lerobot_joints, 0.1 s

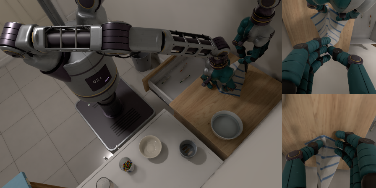R joints -34 91 19 49 -41 48 -117, 663 497 188, 9 19 -98, -100 1 -9, 43, tips 0 -37 232, 37 35 234, 0 34 234, -37 34 234. L joints 40 42 13 77 -32 55 -15, 677 640 333, 0 0 -100, -100 0 0, 0, tips 0 8 229, 37 -7 232, 0 -18 236, -37 -5 232. Torso joints 179. Camera 924 -135 1220, -46 22 -86, 65 74 -15
{"right_j1.pos": -34.2, "right_j2.pos": 90.9, "right_j3.pos": 18.7, "right_j4.pos": 48.9, "right_j5.pos": -40.7, "right_j6.pos": 48.5, "right_j7.pos": -117.2, "right_grip.pos": 21, "right_thumb_x.pos": 0.0, "right_thumb_y.pos": -36.9, "right_thumb_z.pos": 231.6, "right_index_x.pos": 36.8, "right_index_y.pos": 34.6, "right_index_z.pos": 234.3, "right_middle_x.pos": 0.0, "right_middle_y.pos": 34.0, "right_middle_z.pos": 234.4, "right_ring_x.pos": -36.8, "right_ring_y.pos": 34.0, "right_ring_z.pos": 234.4, "left_j1.pos": 40.3, "left_j2.pos": 41.6, "left_j3.pos": 13.2, "left_j4.pos": 76.5, "left_j5.pos": -31.7, "left_j6.pos": 55.4, "left_j7.pos": -14.9, "left_grip.pos": 0, "left_thumb_x.pos": 0.0, "left_thumb_y.pos": 8.1, "left_thumb_z.pos": 228.8, "left_index_x.pos": 36.8, "left_index_y.pos": -6.6, "left_index_z.pos": 231.5, "left_middle_x.pos": 0.0, "left_middle_y.pos": -17.8, "left_middle_z.pos": 236.0, "left_ring_x.pos": -36.8, "left_ring_y.pos": -5.5, "left_ring_z.pos": 231.6, "t1.pos": 179.4}

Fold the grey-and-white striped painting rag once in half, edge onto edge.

{"right_j1.pos": -34.3, "right_j2.pos": 92.1, "right_j3.pos": 19.1, "right_j4.pos": 46.5, "right_j5.pos": -40.5, "right_j6.pos": 49.4, "right_j7.pos": -118.2, "right_grip.pos": 18, "right_thumb_x.pos": 0.0, "right_thumb_y.pos": -32.4, "right_thumb_z.pos": 231.1, "right_index_x.pos": 36.9, "right_index_y.pos": 31.7, "right_index_z.pos": 234.3, "right_middle_x.pos": 0.0, "right_middle_y.pos": 30.6, "right_middle_z.pos": 234.3, "right_ring_x.pos": -36.9, "right_ring_y.pos": 30.6, "right_ring_z.pos": 234.4, "left_j1.pos": 40.3, "left_j2.pos": 41.6, "left_j3.pos": 13.2, "left_j4.pos": 76.5, "left_j5.pos": -31.6, "left_j6.pos": 55.4, "left_j7.pos": -14.9, "left_grip.pos": 0, "left_thumb_x.pos": 0.0, "left_thumb_y.pos": 3.5, "left_thumb_z.pos": 226.4, "left_index_x.pos": 36.9, "left_index_y.pos": -6.8, "left_index_z.pos": 231.5, "left_middle_x.pos": 0.0, "left_middle_y.pos": -7.2, "left_middle_z.pos": 231.8, "left_ring_x.pos": -36.9, "left_ring_y.pos": -6.2, "left_ring_z.pos": 231.7, "t1.pos": 179.4}
